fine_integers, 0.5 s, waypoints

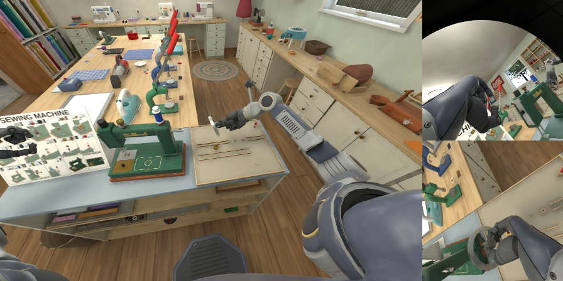R 568 -142 178, -3 94 -34, 62 -25 -75, 17, tips 14 31 124, 24 62 126, 5 62 126, -10 43 56, -22 42 51. L 516 485 273, 46 -79 -41, -23 34 -91, 12, tips 17 -28 106, 17 -66 108, 6 -43 74, -10 -40 66, -21 -39 59. Base. Head -11 50. Camera 110 -14 624, 63 -13 -77, -20 -98 0
56848,-14216,17770,-18249,-6517,-4141,1672,1436,3051,12396,2391,6212,12552,503,6234,12556,-1004,4322,5553,-2199,4210,5058,51558,48461,27279,-6630,23374,-15249,1181,1744,-2781,10606,1747,-6585,10784,636,-4340,7383,-978,-4038,6618,-2136,-3930,5922,0,0,0,-1998,8687

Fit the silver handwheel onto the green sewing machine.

54775,-10084,19275,-16064,-3902,-4711,201,1643,5211,11616,2192,4913,12053,519,5029,12044,-1017,4349,5544,-2128,4122,5101,51544,48467,27265,-6627,23382,-15243,1180,1704,-2767,10605,1748,-6577,10777,634,-4392,7312,-978,-4040,6630,-2120,-3926,5859,-1,2,1,-1991,8687
